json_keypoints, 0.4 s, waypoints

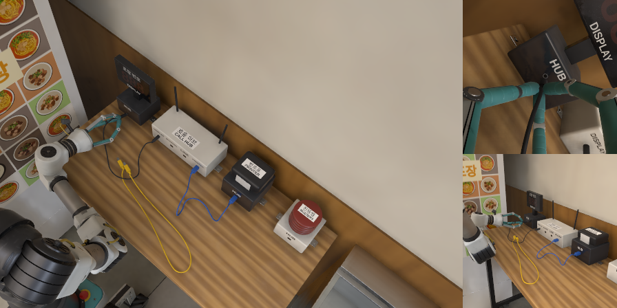R 606 116 44, 95 -14 -26, 0 -87 49, 2, tips 0 -7 200, 7 7 199, -5 2 199. Base. Camera -18 -569 1335, 48 18 -86, 49 -86 10
{"arm": {"points": [491.6, 133.2, 75.8, 606.0, 125.4, 38.9, 606.1, 106.2, 49.6], "thumb": [0.0, -7.0, 199.9], "index": [7.3, 6.9, 198.9], "middle": [-4.9, 1.6, 199.2]}, "base": [0.0, 0.0, 0.000]}

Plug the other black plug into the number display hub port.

{"arm": {"points": [492.9, 135.6, 76.3, 608.1, 126.8, 42.4, 608.0, 109.4, 52.3], "thumb": [0.0, -4.1, 199.3], "index": [-2.3, 0.7, 195.3], "middle": [6.6, 1.4, 195.2]}}
